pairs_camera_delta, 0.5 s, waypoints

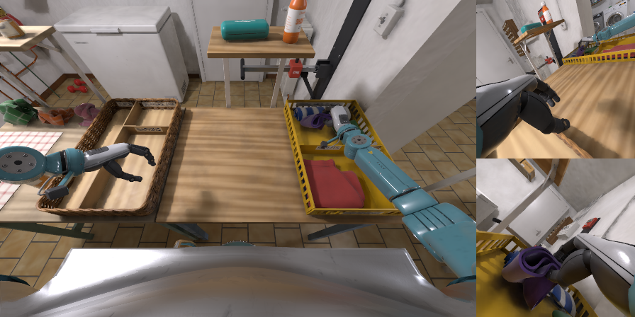R 382 -184 697, 0 -22 97, 0 -97 -22, 10, tips 16 35 124, 21 59 125, 4 60 125. L -283 35 478, 39 52 76, -51 81 -29, 41, tips 15 -19 125, 21 -75 125, 4 -75 125. Base. Head 0 57. Camera 583, 0 -54 -84

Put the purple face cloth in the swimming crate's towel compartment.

R: position x=+0 y=+28 z=-1 rotation rx=-2.2 ry=+0.0 rz=+0.0 grip=-10 thumb thumb_x=+1 thumb_y=+11 thumb_z=-3 index index_x=-1 index_y=-8 index_z=-2 middle middle_x=+0 middle_y=-4 middle_z=-2 | L: position x=+0 y=+0 z=+0 thumb thumb_x=+0 thumb_y=+0 thumb_z=+0 index index_x=+0 index_y=+0 index_z=+0 middle middle_x=+0 middle_y=+0 middle_z=+0 | base forward=+0 left=+0 turn_left=+0.0
